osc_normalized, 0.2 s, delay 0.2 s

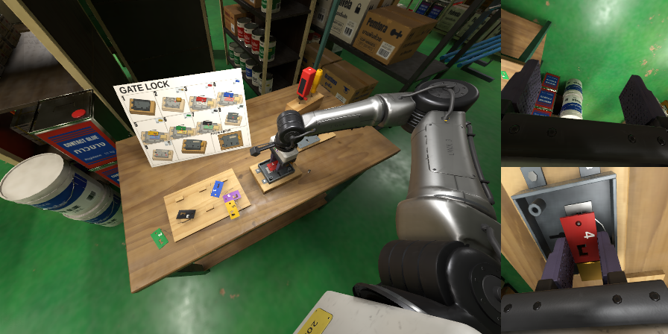R 413 -341 64, 2 6 -100, 98 -22 0, 31. L 46 519 444, 0 0 -100, 0 100 0, 94. Base. Head -39 58. Camera 213 -44 581, 41 -34 -85, -64 -77 0

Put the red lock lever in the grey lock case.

[0.000, 0.000, -0.030, 0.000, 0.000, 0.000, 0.63, 0.000, 0.000, 0.000, 0.000, 0.000, 0.000, -1.00, 0.000, 0.000, 0.000, 0.000, 0.000]
